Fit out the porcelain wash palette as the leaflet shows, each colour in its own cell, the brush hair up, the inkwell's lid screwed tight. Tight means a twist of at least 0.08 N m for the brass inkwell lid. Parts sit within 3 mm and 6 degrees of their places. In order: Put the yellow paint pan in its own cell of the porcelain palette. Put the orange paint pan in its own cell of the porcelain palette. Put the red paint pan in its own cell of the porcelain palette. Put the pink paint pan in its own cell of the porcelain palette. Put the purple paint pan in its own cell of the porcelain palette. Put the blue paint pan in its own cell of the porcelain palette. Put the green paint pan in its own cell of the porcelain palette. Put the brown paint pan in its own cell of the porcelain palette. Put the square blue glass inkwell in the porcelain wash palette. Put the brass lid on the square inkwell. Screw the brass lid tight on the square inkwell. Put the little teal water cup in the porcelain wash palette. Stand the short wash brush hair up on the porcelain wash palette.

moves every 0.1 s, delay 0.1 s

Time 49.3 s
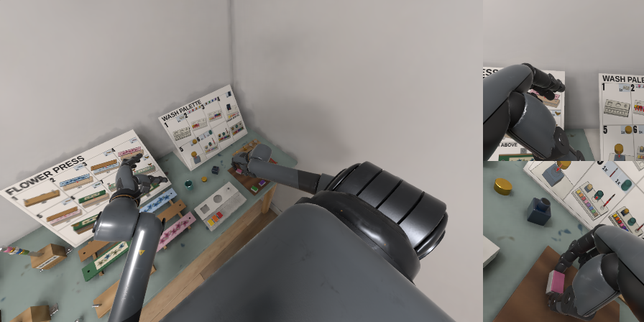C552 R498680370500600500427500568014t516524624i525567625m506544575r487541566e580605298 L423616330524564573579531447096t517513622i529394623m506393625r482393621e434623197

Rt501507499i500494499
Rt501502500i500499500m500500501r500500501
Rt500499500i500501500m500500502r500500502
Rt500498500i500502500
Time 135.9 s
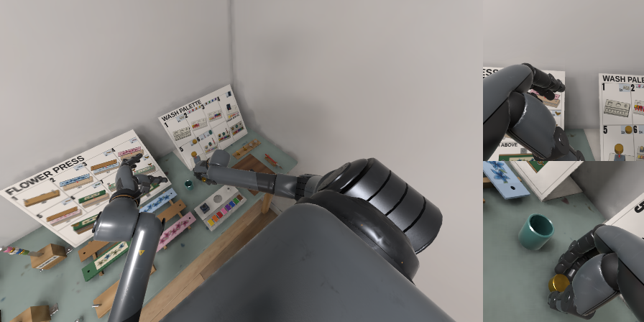C552 R454682359500600500411500546022t517526624i525565625m506566624r487540566e552613307 L423616330524564573579531447096t517513622i529394623m506393625r482393621e434623197

Ri500499500m500501500
Rt500506499i500498499m500499499
Rt501512497i500496498m500498498r500500497
Rt501514496i500494498m500494498
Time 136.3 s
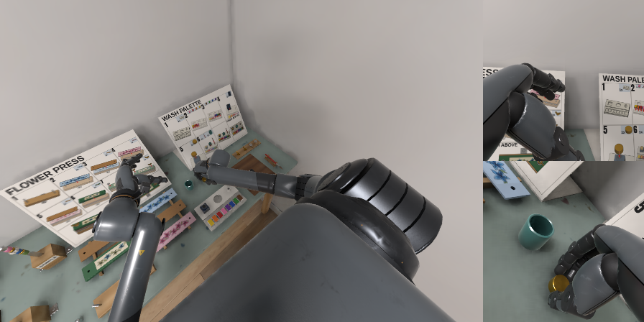C552 R454682359500600500411500546021t517527624i525564625m506565624r487540566e552613307 L423616330524564573579531447096t517513622i529394623m506393625r482393621e434623197

R500498500r500500497
R500487499i499493498m500493498r500500497
R500476498500499500500r500500497
R501477497500493500500
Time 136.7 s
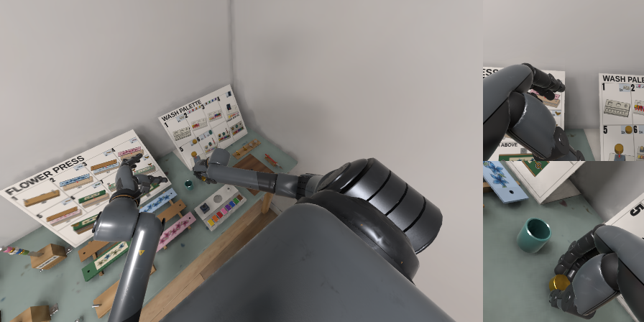C552 R454678358500600500411500546019t517529623i525564624m506565624r487540562e552613307 L423616330524564573579531447096t517513622i529394623m506393625r482393621e435623197

R501484496500487500500r500500497
R501488495500483500500
R501489494500482499500
R501489493499481499500t502512497r500501498
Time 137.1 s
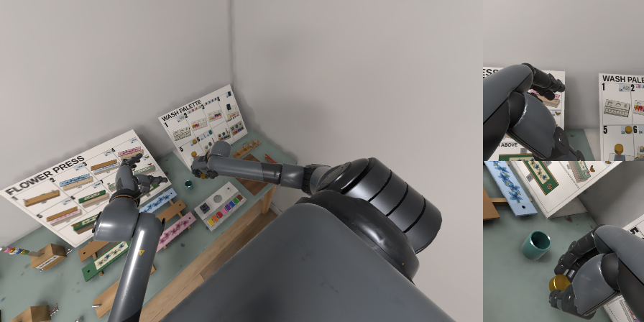C552 R454671357500600501404500527019t517528623i525564624m506564624r487540559e556608313 L423616330524564573579531447096t517513622i529394623m506393625r482393621e434623197

R501490493499481500500
R501489493500481500500
R501490492500481500500m500494498r500501499
R502491492499481500500
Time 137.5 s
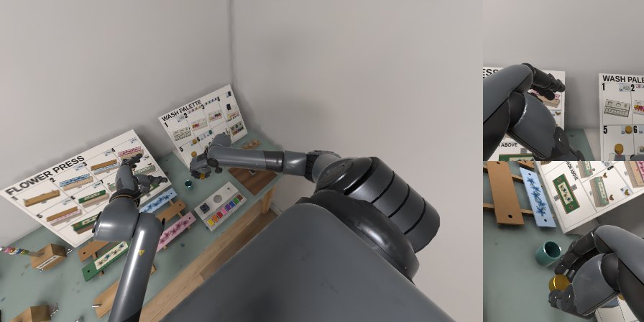C552 R455667353500600501400500499019t517528623i525564624m506564624r487541557e558601320 L423616330524564573579531447096t517513622i529394623m506393625r482393621e434623197

R502492491499481500500
R502492490500481500500
R502493489500481499500
R501495489499481499500
